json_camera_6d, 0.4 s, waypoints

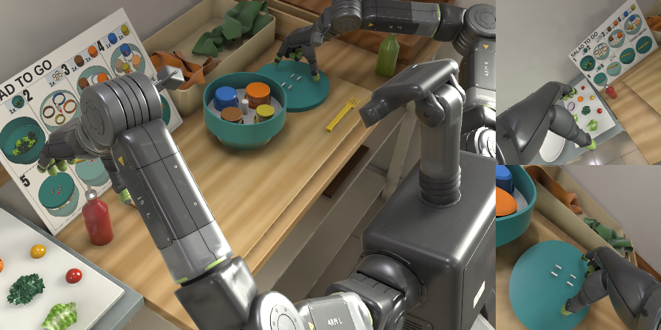R 123 -243 1511, -2 70 71, -84 -40 37, 72, tips 15 -12 123, 15 106 124, 6 43 74, -10 40 66, -21 39 59. L -220 18 855, -2 70 71, 80 44 -41, 96, tips 15 12 123, 21 -106 124, 4 -106 125, -13 -107 122, -28 -104 102. Base. Camera 962, 2 -70 -71
{"right": {"position": [0.123, -0.243, 1.511], "rotation": [-0.548, 0.587, -0.596, -0.836, -0.404, 0.371], "gripper": 0.072, "thumb": [0.015, -0.012, 0.123], "index": [0.015, 0.106, 0.124], "middle": [0.006, 0.043, 0.074], "ring": [-0.010, 0.040, 0.066], "little": [-0.021, 0.039, 0.059]}, "left": {"position": [-0.220, 0.018, 0.855], "rotation": [0.600, -0.563, 0.568, 0.800, 0.439, -0.409], "gripper": 0.096, "thumb": [0.015, 0.012, 0.123], "index": [0.021, -0.106, 0.124], "middle": [0.004, -0.106, 0.125], "ring": [-0.013, -0.107, 0.122], "little": [-0.028, -0.104, 0.102]}, "base": [0.000, 0.000, 0.000]}

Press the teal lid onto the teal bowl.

{"right": {"position": [0.123, -0.240, 1.514], "rotation": [-0.548, 0.587, -0.596, -0.836, -0.404, 0.371], "gripper": 0.056, "thumb": [0.015, 0.002, 0.124], "index": [0.015, 0.096, 0.125], "middle": [0.006, 0.044, 0.074], "ring": [-0.010, 0.040, 0.066], "little": [-0.021, 0.039, 0.059]}, "left": {"position": [-0.220, 0.018, 0.855], "rotation": [0.600, -0.564, 0.567, 0.800, 0.439, -0.409], "gripper": 0.096, "thumb": [0.015, 0.012, 0.123], "index": [0.021, -0.106, 0.124], "middle": [0.004, -0.106, 0.125], "ring": [-0.013, -0.107, 0.122], "little": [-0.028, -0.104, 0.102]}, "base": [0.000, 0.000, 0.000]}
